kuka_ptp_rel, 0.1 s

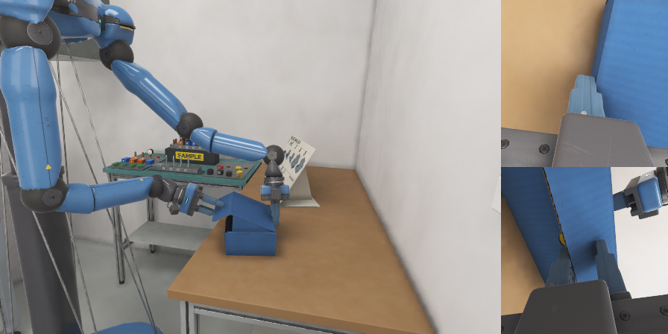R joints -53 -9 95 -68 -53 -11, 469 26 109, 94 2 -34, 34 1 94, 27. L joints -13 44 38 14 -75 -78, 665 24 72, 7 -26 -96, -100 -4 -6, 0. Torso joints 793. Base. Camera 577 -928 507, 0 97 -25, 100 1 3

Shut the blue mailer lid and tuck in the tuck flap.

R: PTP_REL {A1 -0.09, A2 0.32, A3 -1.47, A4 -3.23, A5 0.23, A6 2.84}
R: GRIP(26.2)
L: GRIP(1.9)
